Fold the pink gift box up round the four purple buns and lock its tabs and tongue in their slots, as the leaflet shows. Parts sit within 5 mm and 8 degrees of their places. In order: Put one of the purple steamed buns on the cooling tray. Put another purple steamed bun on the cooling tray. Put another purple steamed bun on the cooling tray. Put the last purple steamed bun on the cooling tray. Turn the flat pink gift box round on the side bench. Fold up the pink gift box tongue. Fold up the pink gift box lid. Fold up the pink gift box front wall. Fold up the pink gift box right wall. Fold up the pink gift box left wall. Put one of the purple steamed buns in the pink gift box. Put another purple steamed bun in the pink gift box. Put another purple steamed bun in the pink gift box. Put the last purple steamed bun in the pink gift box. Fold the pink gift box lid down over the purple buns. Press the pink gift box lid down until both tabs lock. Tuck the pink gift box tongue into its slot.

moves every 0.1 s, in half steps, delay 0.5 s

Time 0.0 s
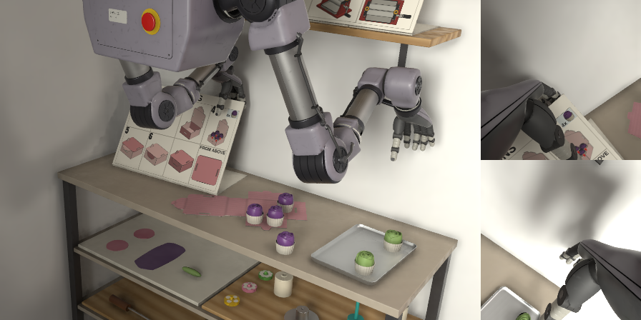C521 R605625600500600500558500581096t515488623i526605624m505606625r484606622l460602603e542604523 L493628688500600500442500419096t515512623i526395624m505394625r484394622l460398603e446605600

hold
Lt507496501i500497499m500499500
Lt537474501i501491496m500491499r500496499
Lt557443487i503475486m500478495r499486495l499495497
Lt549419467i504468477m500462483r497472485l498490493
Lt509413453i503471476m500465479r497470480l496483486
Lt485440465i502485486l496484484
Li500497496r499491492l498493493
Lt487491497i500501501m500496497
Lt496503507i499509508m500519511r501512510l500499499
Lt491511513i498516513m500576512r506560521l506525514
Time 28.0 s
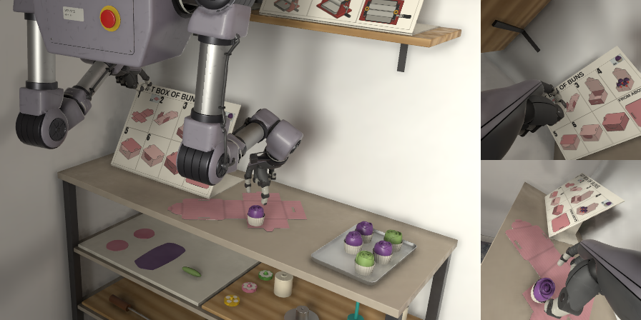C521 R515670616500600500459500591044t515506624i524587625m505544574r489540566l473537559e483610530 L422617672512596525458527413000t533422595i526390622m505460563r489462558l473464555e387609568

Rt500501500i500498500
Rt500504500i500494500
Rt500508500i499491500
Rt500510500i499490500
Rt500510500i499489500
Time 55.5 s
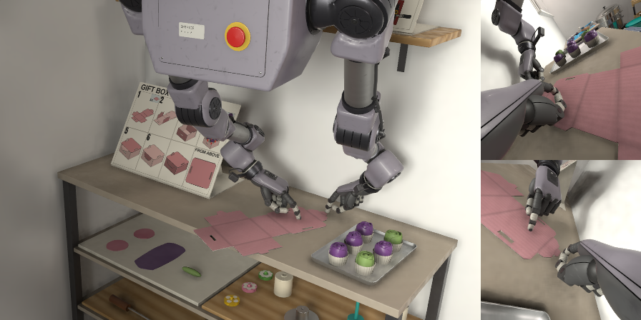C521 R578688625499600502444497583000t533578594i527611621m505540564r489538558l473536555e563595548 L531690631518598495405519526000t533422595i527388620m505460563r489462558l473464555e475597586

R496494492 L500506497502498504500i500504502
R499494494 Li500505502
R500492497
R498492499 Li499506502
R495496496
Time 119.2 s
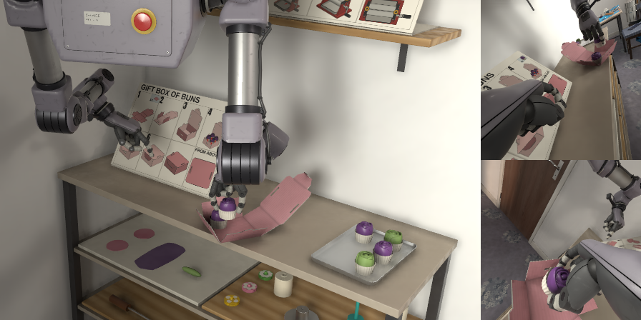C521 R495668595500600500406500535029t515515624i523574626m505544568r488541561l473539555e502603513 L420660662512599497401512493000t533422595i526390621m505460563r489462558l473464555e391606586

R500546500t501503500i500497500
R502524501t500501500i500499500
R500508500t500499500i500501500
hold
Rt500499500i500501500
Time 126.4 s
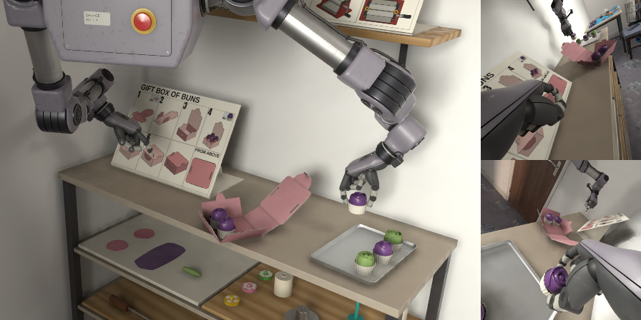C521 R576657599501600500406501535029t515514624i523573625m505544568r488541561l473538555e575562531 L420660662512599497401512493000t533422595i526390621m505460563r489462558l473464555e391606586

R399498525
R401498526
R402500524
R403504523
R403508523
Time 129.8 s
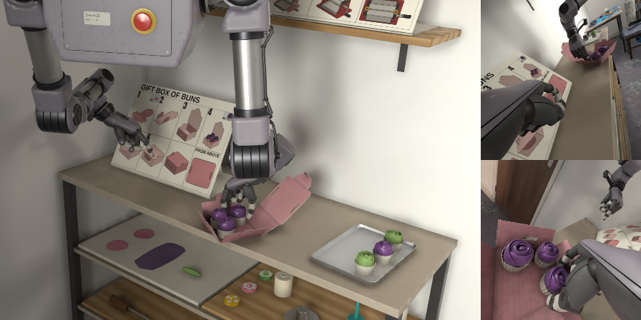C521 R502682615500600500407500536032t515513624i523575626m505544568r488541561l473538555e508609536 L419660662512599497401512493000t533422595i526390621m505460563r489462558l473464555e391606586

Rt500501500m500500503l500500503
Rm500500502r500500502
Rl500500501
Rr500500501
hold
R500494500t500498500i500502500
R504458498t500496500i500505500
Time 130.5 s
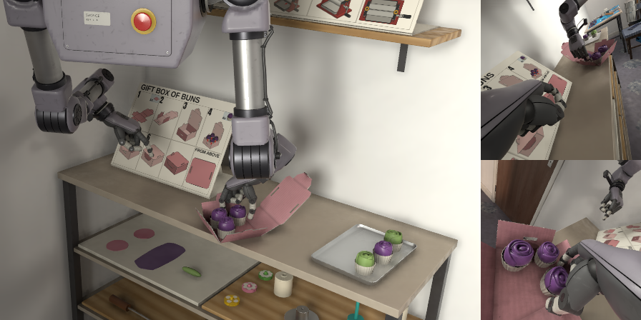C521 R502682615500600500407500536038t515510624i524582626m505543574r489540565l473538559e508609536 L419660662512599497401512493000t533422595i526390621m505460563r489462558l473464555e391606586

R511422493
R538428481
R566452468
R589478458
R594494455
R594502455
R597502454
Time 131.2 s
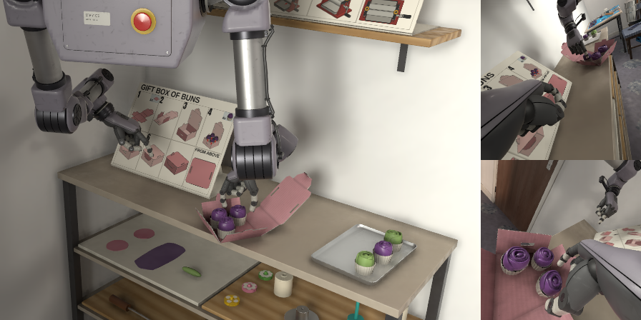C521 R503671615500600501407499536043t515507624i524587626m505543574r489540566l473538559e514607530 L419660662512599497401512493000t533422595i526390621m505460563r489462558l473464555e391606586

R594500455
R593496454
R593498454
R592500455
R591500452
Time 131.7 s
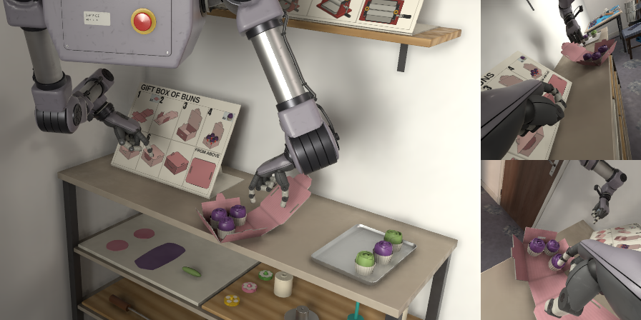C521 R527667603500600500407500536044t515506624i524587626m505543574r489540566l473538559e546591521 L419660662512599497401512493000t533422595i526390621m505460563r489462558l473464555e391606586

R595498450
R594498455
R593500459
R592502458
R593502456498500499500
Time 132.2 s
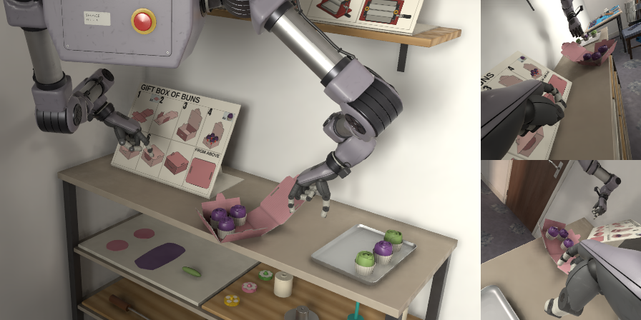C521 R553666590500600501407500536044t515506624i524587626m505543574r489540566l473538559e568568521 L419660662512599497401512493000t533422595i526390621m505460563r489462558l473464555e391606586

R593502456
R589502458
R554502474
R519500489
hold
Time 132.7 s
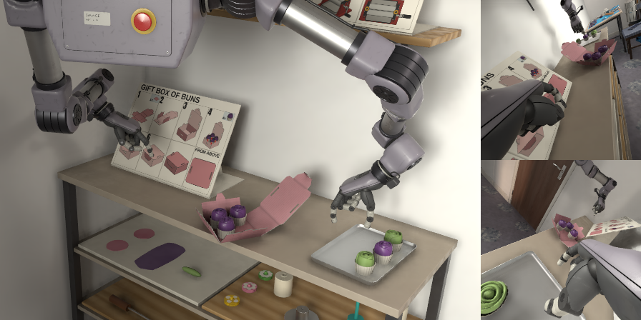C521 R578666578500600501407499536044t515506624i524587626m505543574r489540566l473538559e575559525 L419660662512599497401512493000t533422595i526390621m505460563r489462558l473464555e391606586

hold
hold
R500536500
R499570502
R493576502
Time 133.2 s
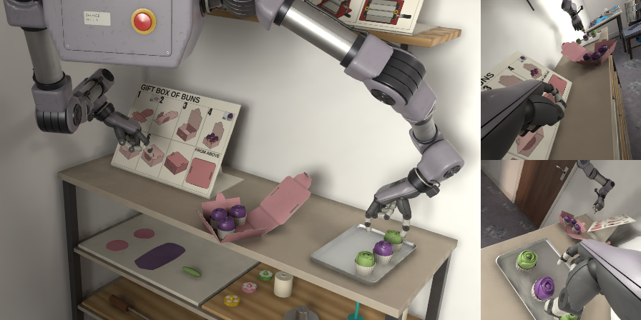C521 R593666571500600500407500536044t515506624i524587626m505543574r489540566l473538559e575561528 L419660662512599497401512493000t533422595i526390621m505460563r489462558l473464555e391606586

R497558500
R500532500
hold
hold
Rt500502500i500498500
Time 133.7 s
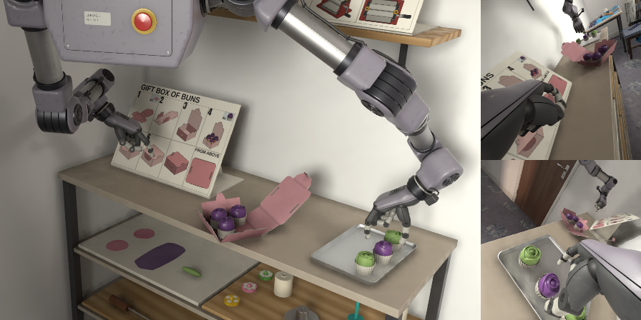C521 R593674571500600500407500536044t515506624i524587626m505543574r489540566l473538559e570571531 L420660662512599497401512493000t533422595i526390621m505460563r489462558l473464555e391606586

Rt500505500i499495500
Rt500508500i499492500
Rt500510500i499490500
Rt500510500i499489500
Rt500508500i499495500
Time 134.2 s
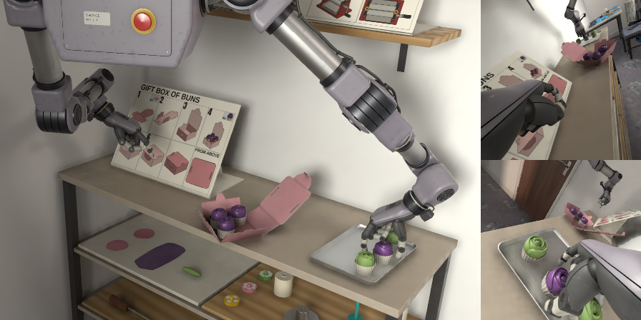C521 R593681571500600500407500536044t515506624i524587626m505543574r489540566l473538559e565579537 L420660662512599497401512493000t533422595i526390621m505460563r489462558l473464555e391606586

Rt500497500i500498500
Rt501500500i500496499m500500498r500500498l500500498
Rm500500497r500500497
Rt501505499i500495499m500500497r500500497l500500497
Rm500500497r500500497
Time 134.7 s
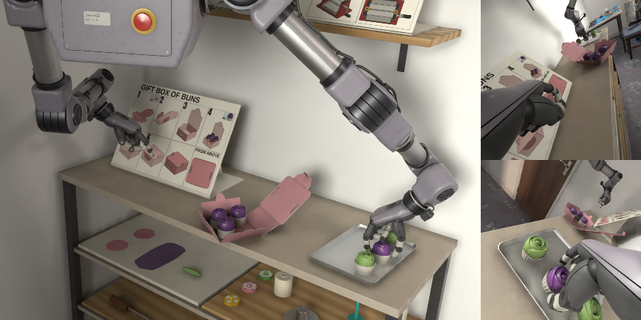C521 R593681571500600500407500536028t515516625i523576626m505543574r489540566l473538559e565579537 L419660662512599497401512493000t533422595i526390621m505460563r489462558l473464555e391606586

Rr500501498l500501498
Rt500504500m500500498
R497494500r500501499
R489466504
R473440509
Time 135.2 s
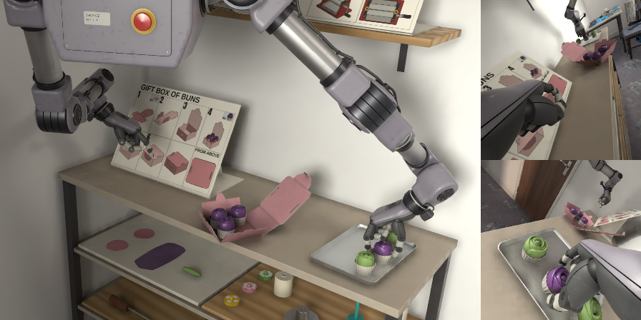C521 R593681571500600500407500536029t515514625i523574625m505543571r489540563l473538557e565579537 L419660662512599497401512493000t533422595i526390621m505460563r489462558l473464555e391606586

R441452517
R412480527
R400494533
R403492533
R410494533
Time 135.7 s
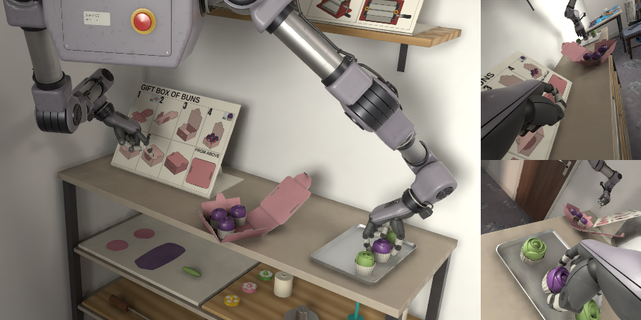C521 R591677572501600500407501536029t515515624i523574625m505543568r488541561l473539555e569571529 L419660662512599497401512493000t533422595i526390621m505460563r489462558l473464555e391606586

R406496535
R403496536
R404494534
R407494534502500501500
R406494535
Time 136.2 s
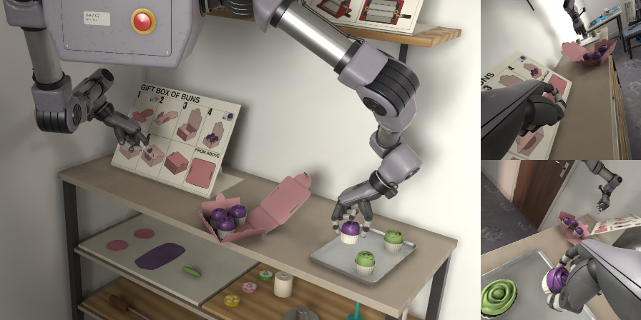C521 R570672578501600500407501536029t515515624i523574625m505543568r488541561l473539555e570565522 L419660662512599497401512493000t533422595i526390621m505460563r489462558l473464555e391606586

R406494532
R404492534
R406494535
R407494534
R406494532
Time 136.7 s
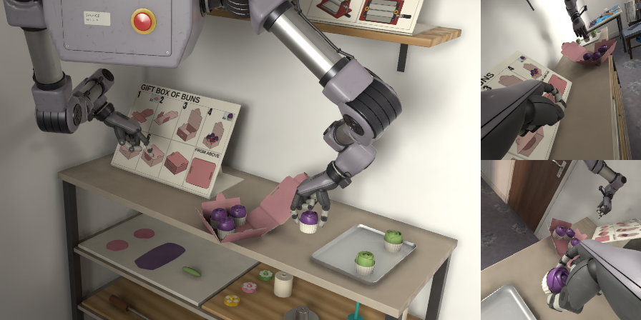C521 R545670588500600500407500536029t515515624i523574625m505543568r488541561l473539555e560576516 L420660662512599497401512493000t533422595i526390621m505460563r489462558l473464555e391606586

R412494530
R447496519
hold
R503500500
hold
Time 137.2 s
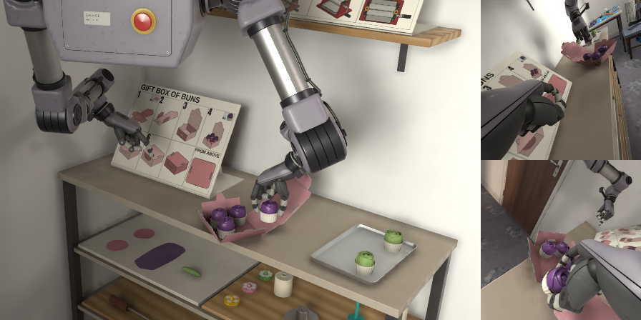C521 R517668598500600500407500536029t515515624i523574625m505543568r488541561l473539555e529598516 L419660662512599497401512493000t533422595i526390621m505460563r489462558l473464555e391606586

hold
hold
R501536498
R498568499
R497566500
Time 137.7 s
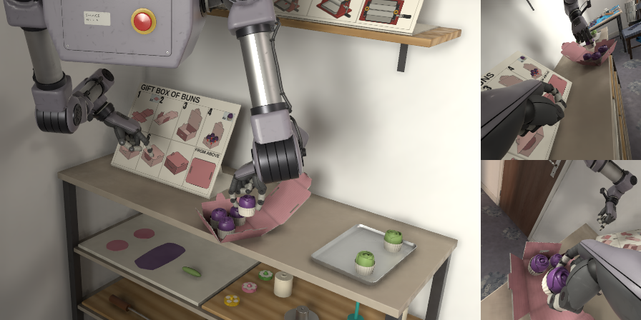C521 R507668601500600500407500536029t515515624i523574625m505543568r488541561l473539555e520602518 L420660662512599497401512493000t533422595i526390621m505460563r489462558l473464555e391606586

R500546500i500497500
R501524498t500501500i500499500
R498508499t500499500i500501500
hold
Rt500499500i500501500
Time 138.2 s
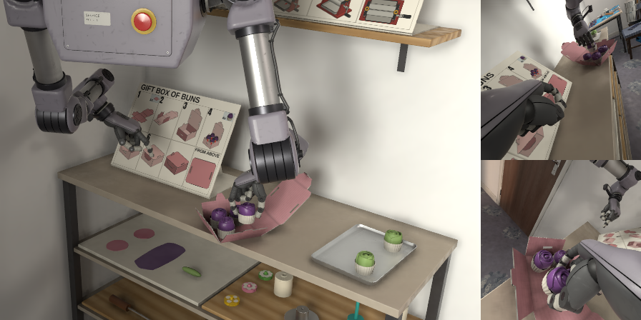C521 R507677601500600500407500536029t515515624i523574625m505543568r488541561l473539555e516604521 L419660662512599497401512493000t533422595i526390621m505460563r489462558l473464555e391606586

Rt500499500i500501500
Rt500497500i500503500
Rt500495500i500506500m500500502r500499502l500500501
Rt500497500m500500504r500499503l500499503
Rm500500504r500499504
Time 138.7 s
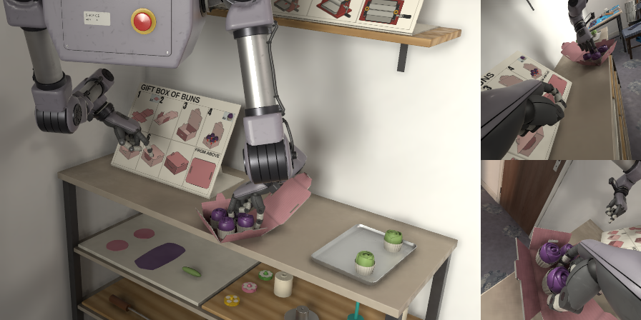C521 R507682601500600500407500536031t514514624i523576626m505543568r488541561l473539555e515605522 L419660662512599497401512493000t533422595i526390621m505460563r489462558l473464555e391606586

Rt501500500m500500503l500499503
Ri500501500m500500502r500500502
hold
Rr500500501
hold
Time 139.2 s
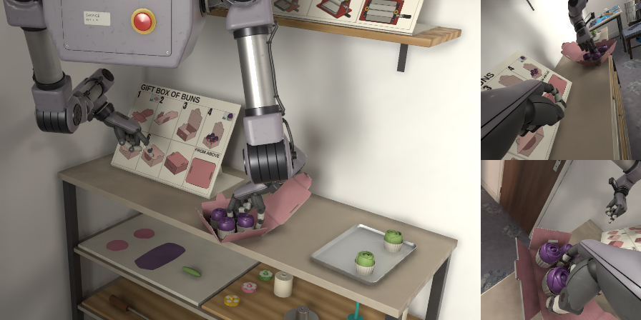C521 R507682601500600500407500536037t514510624i524581626m505543570r489540562l473538557e515605522 L419660662512599497401512493000t533422595i526390621m505460563r489462558l473464555e391606586

R500494500
R500468500
R500440500
R502426501
R502426501
R502456501
R500484500
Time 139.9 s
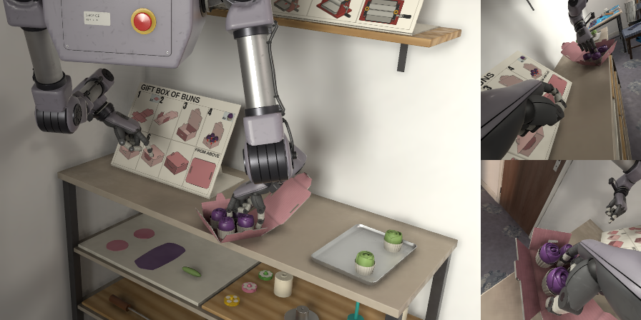C521 R507680601500600500407500536038t515510624i524582626m505543574r489540566l473537559e516604521 L419660662512599497401512493000t533422595i526390621m505460563r489462558l473464555e391606586

hold
hold
Rt500501500
Rt516507501i501510499m500500506r500500501
Rt543530494i503528494m500510531r500499516l500500506
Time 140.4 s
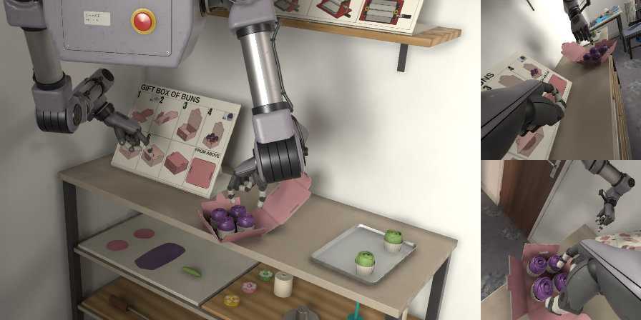C521 R507665601500600501407500536038t515510624i524583626m505543574r489540566l473537559e521602517 L420660662512599497401512493000t533422595i526390621m505460563r489462558l473464555e391606586

Rt553554477i505548482m500553551r499525548l499507528
Rt535569460i505547475m500597528r494577547l492543543
Rt498565457i503529479m500596493r492597516l484578522
Rt484541473i501512489r493573486l484575494
Rt488516490i500501498m500512491l492535487
Rt493503500i499495505m500491507r499510491l498508493
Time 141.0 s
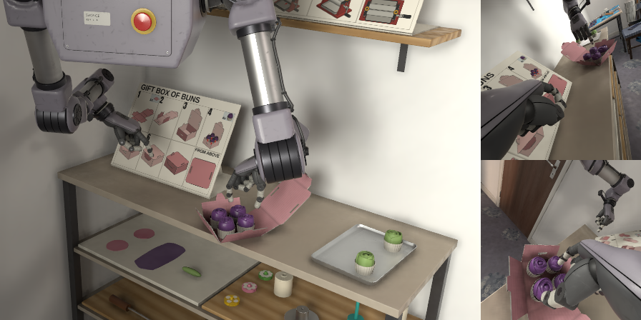C521 R507665601500600500407500536033t547527623i526603623m505547596r489538577l473537564e521602517 L419660662512599497401512493000t533422595i526390621m505460563r489462558l473464555e391606586

Rt494494509i499489510m500449522r502478513l502492506
Rt488487514i498484512m500405497r507423512l509459514
Rt480481515i497477513m500409455r508400474l516425492
Rt480484509i498483509m500447442r505430440l513433459
Rt487493502
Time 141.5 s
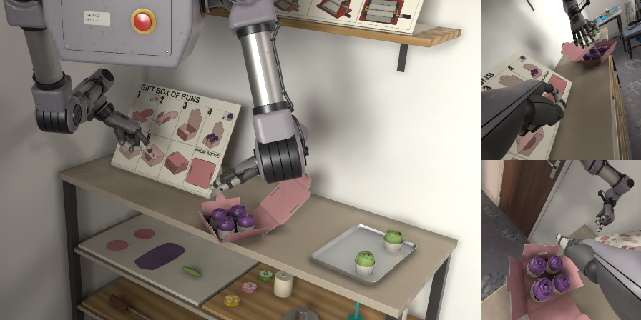C521 R507665601500600500407500536030t561600577i530642599m505650605r481638604l457617590e521602517 L419660662512599497401512493000t533422595i526390621m505460563r489462558l473464555e391606586

Rt496495502m500499489l501494472
Rt497497501i500499500m500500494r500501494l500500491
Rm500501495l500501496 B499499499
B496492492
B490479480
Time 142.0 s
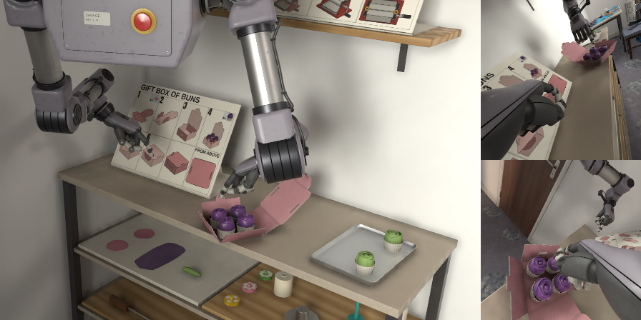C521 R507665601500600500407500536000t539583593i527613621m505541579r489538582l473541583e521602517 L419660662512599497401512493000t533422595i526390621m505460563r489462558l473464555e391606586

B483465468
B478456461
B477455460
B478459462
B484470472
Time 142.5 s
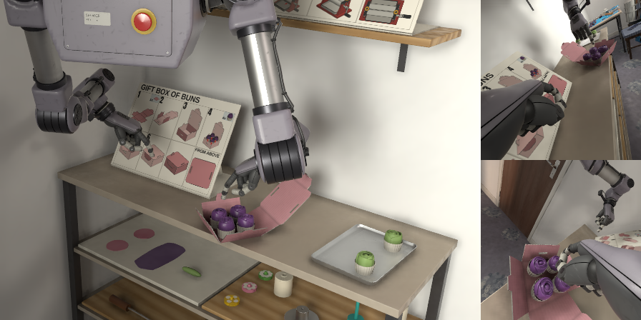C521 R508665600500600501407500537000t532578594i526610621m505540564r489538558l473536555e522602516 L421660662512599497401511494000t533422595i526390621m505460563r489462558l473464555e392606586

B492483485
hold
hold
hold
hold
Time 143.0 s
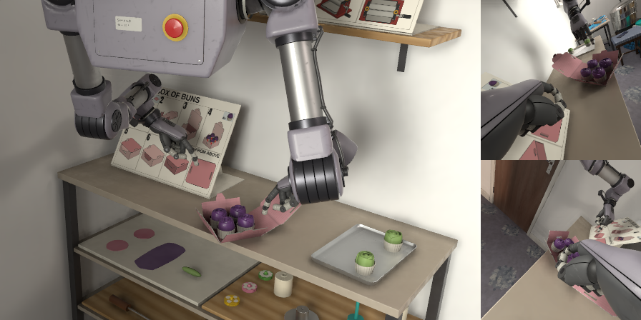C521 R536665577500600500413500549000t532578594i526610621m505540564r489538558l473536555e537602492 L458661649512599495401512508000t533422595i526390621m505460563r489462558l473464555e418606579

hold
hold
R533504523492506507500 L506522487488496499500
R567506548486512514500 L513544474475494496500
R584504561484516518500 L520552472471492495500
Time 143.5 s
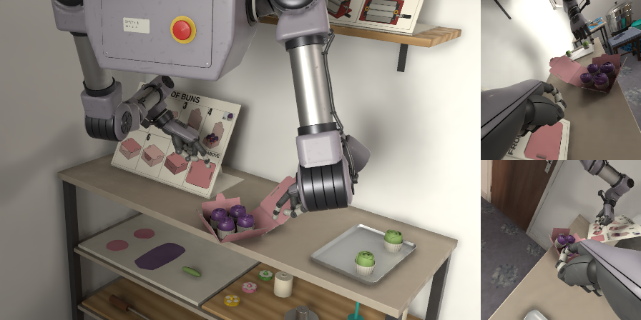C521 R540665572500600500414500551000t532578594i526610621m505540564r489538558l473536555e539602487 L464660647511599495401512510000t533422595i526390621m505460563r489462558l473464555e423606577

R577506558484516518500 L515550471471492495500
R572508554485516519500 L512554466471494495500
R573506556486514517500 L514552470471494495500
R577506558486514517500 L515552471471494495500
R571506559488514518500 L514548473475494493500
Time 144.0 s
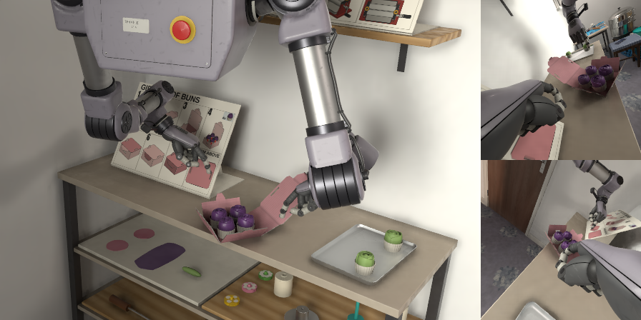C521 R549666579493600494417498556000t532578594i526610621m505540564r489538558l473536555e552602498 L466667643514598484401515506000t533422595i526390621m505460563r489462558l473464555e424605579

R547504570490512515500 L508530481484496495500
R515504581493508509500 L502508494494498498500
R483504586
R468500579
R477500551
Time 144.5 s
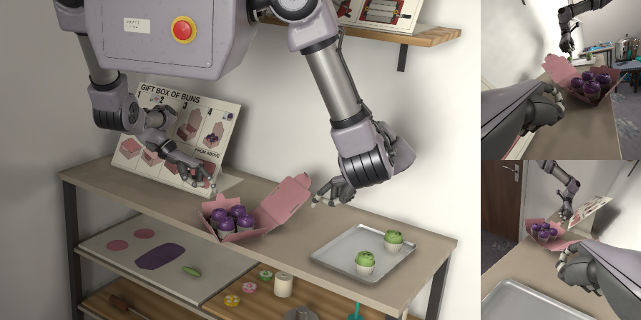C521 R567667592476596483426493567000t532578594i526610621m505540564r489538558l473536555e564600518 L470679634519590461402519496000t533422595i526390621m505460563r489462558l473464555e426602587

R492500517
R501500498500500500500
hold
hold
hold
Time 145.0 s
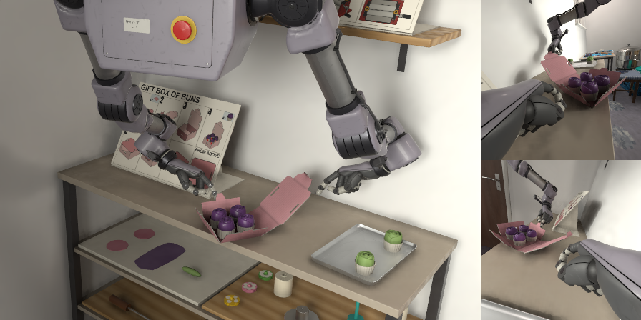C521 R569668613466592480431490572000t532578594i526610621m505540564r489538558l473536555e562597546 L471683632522586454402521493000t533422595i526390621m505460563r489462558l473464555e427599592

hold
hold
R499500502
L499500502
hold
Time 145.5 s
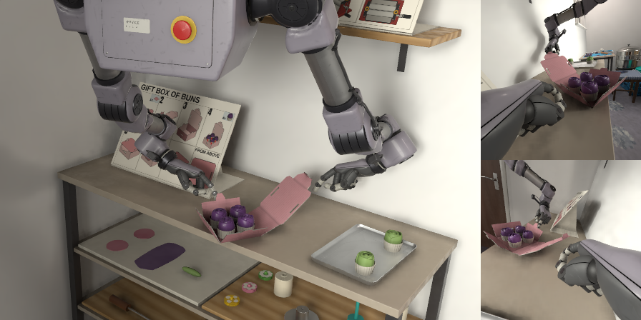C521 R568668615466592480431491572000t532578594i526610621m505540564r489538558l473536555e562597548 L471683632522586455402521493000t533422595i526390621m505460563r489462558l473464555e427599592

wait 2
R480476502 L505492494
R461452505 L511484486
R449446500 L510484477
R448450495502500501500 L509486479
R443450488502498504500 L511486480
R441454481502500504500 L510488477
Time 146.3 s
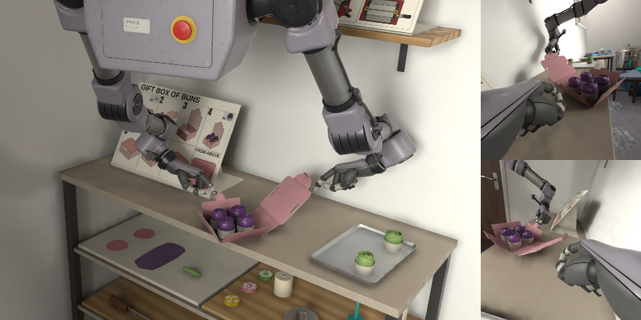C521 R568667615467592480431491572000t532578594i526610621m505540564r489538558l473536555e561598547 L471683632522586455402521493000t533422595i526390621m505460563r489462558l473464555e427600591

R442460477502500504500 L510490477
R440466476502500504500 L510492475
R439474474502500504500 L511494473
R438480472502500504500 L509496476
R434484468502500504500 L507498485
